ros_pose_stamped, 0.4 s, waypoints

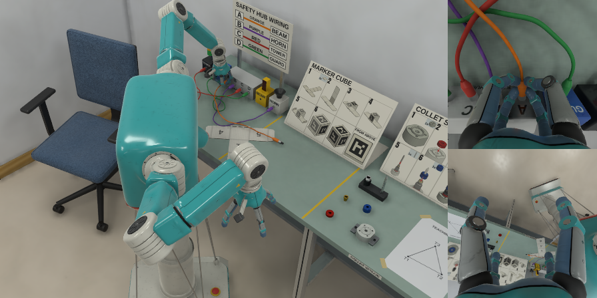R 265 -439 414, 5 13 -99, -42 90 10, 126, tips 0 -73 123, 72 0 123, 0 72 123, -72 0 123. L 244 687 38, 13 12 -98, -99 7 -12, 14, tips 0 12 122, 12 0 121, 0 -16 123, -15 0 123. Base. Camera 164 -1262 1403, 3 73 -68, 100 -4 0
right_pose: {position: {x: 0.2647, y: -0.4386, z: 0.4138}, orientation: {x: -0.213, y: 0.975, z: 0.059, w: 0.038}}
right_gripper: {position: 0.1261}
right_thumb: {thumb_x: 0.0000, thumb_y: -0.0726, thumb_z: 0.1232}
right_index: {index_x: 0.0724, index_y: 0.0000, index_z: 0.1233}
right_middle: {middle_x: 0.0000, middle_y: 0.0724, middle_z: 0.1233}
right_ring: {ring_x: -0.0724, ring_y: 0.0000, ring_z: 0.1233}
left_pose: {position: {x: 0.2442, y: 0.6871, z: 0.0384}, orientation: {x: -0.681, y: 0.726, z: -0.001, w: 0.088}}
left_gripper: {position: 0.0139}
left_thumb: {thumb_x: 0.0000, thumb_y: 0.0117, thumb_z: 0.1216}
left_index: {index_x: 0.0125, index_y: 0.0000, index_z: 0.1214}
left_middle: {middle_x: 0.0000, middle_y: -0.0157, middle_z: 0.1227}
left_ring: {ring_x: -0.0149, ring_y: 0.0000, ring_z: 0.1226}
base: {forward: 0.0000, left: 0.0000, turn_left: 0.000}

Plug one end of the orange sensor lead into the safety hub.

right_pose: {position: {x: 0.2648, y: -0.4390, z: 0.4138}, orientation: {x: -0.213, y: 0.975, z: 0.059, w: 0.038}}
right_ring: {ring_x: -0.0723, ring_y: 0.0000, ring_z: 0.1233}
left_pose: {position: {x: 0.2438, y: 0.6879, z: 0.0368}, orientation: {x: -0.683, y: 0.726, z: -0.001, w: 0.085}}
left_gripper: {position: 0.0486}
left_thumb: {thumb_x: 0.0000, thumb_y: 0.0311, thumb_z: 0.1234}
left_index: {index_x: 0.0315, index_y: 0.0000, index_z: 0.1230}
left_middle: {middle_x: 0.0000, middle_y: -0.0323, middle_z: 0.1233}
left_ring: {ring_x: -0.0325, ring_y: 0.0000, ring_z: 0.1231}
base: {forward: -0.0002, left: 0.0000, turn_left: 0.000}
